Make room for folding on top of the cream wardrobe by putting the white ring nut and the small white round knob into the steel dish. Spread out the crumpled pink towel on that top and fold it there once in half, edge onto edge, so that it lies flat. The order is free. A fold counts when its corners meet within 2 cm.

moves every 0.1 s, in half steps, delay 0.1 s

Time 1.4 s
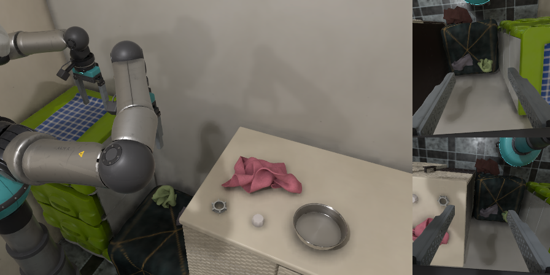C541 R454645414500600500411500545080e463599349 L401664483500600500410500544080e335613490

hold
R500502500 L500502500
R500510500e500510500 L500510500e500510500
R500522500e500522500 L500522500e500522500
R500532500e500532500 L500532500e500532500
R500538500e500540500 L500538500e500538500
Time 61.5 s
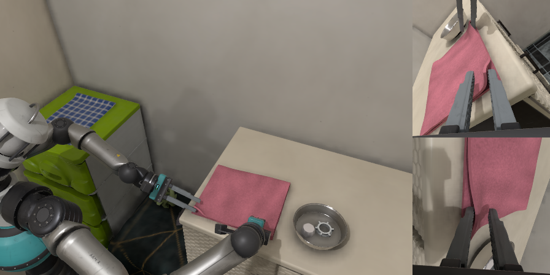C541 R531714397528570565527429565022e454684331 L484713417589534469454560434020e374674467

R489436472493500505500 L452456514493494509500
R494428479483500507500 L455444516485486523500
R499428486474500510500 L460440513477478535500
R501442491475500512500 L469450510477480535500e484360455
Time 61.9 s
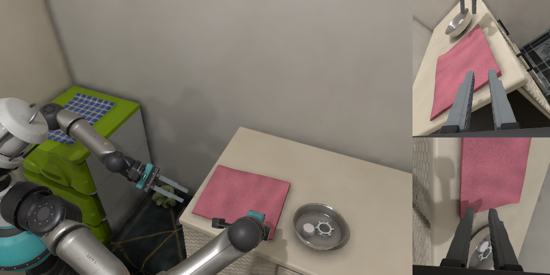C541 R529700392526575561528434570022e455680332 L474704420587540472453552428020e368659471

R500456496480500510500 L479462506483484528500e486382443
R501462497484500508500 L481466505485488523500e487384417
R500466496485500506500 L482468503488490520500e489382378
R501470497487500505500 L487468505489490515500e495398350
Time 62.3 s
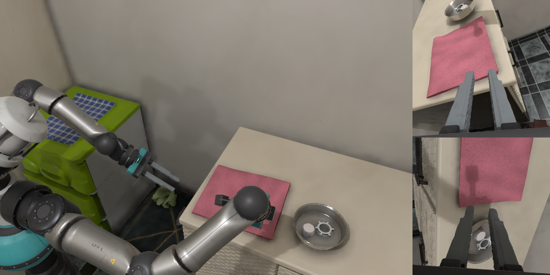C541 R529689390520586548533448579022e462672342 L468695422580555476454530417020e364632458

R501474497489500504500 L490472506490490513500e497434361
R500484500493500503500 L493480505495494508500e497470415
R500494500 L494494502e498492468
Le500498494
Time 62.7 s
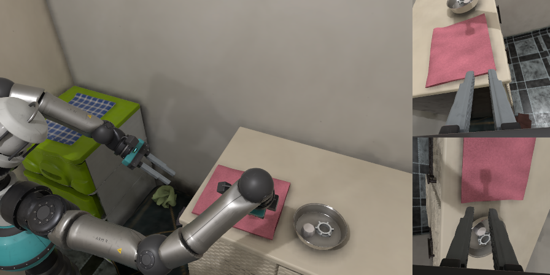C541 R529684389517590541534456583022e466668349 L466689423576561477457520412020e363617433

hold
hold
hold
hold
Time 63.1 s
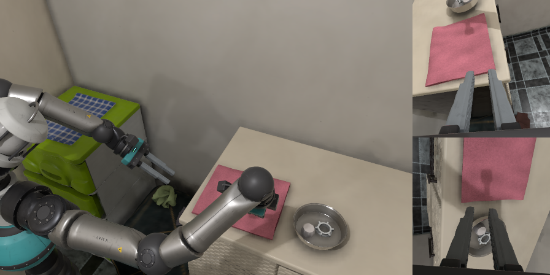C541 R529684389517590540534456583022e466668349 L466689423576561477457520412020e363616432

hold
hold
hold
hold
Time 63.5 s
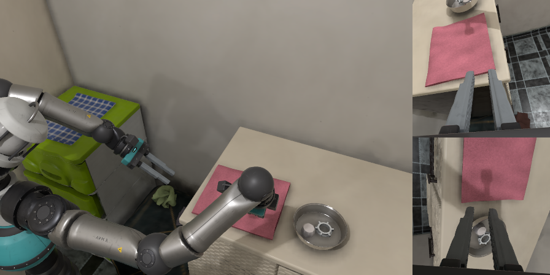C541 R529684389517590540534456583022e466668349 L466689423576561477457520412020e363616432

hold
hold
hold
hold
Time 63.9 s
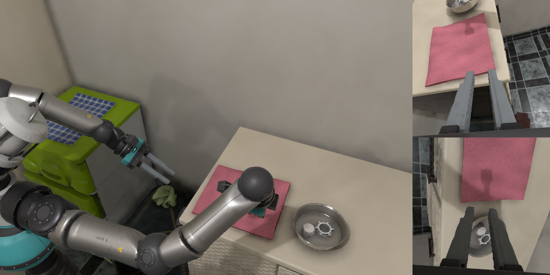C541 R529684389517590540534456583022e466668349 L466689423576561477457520412020e363616432

done
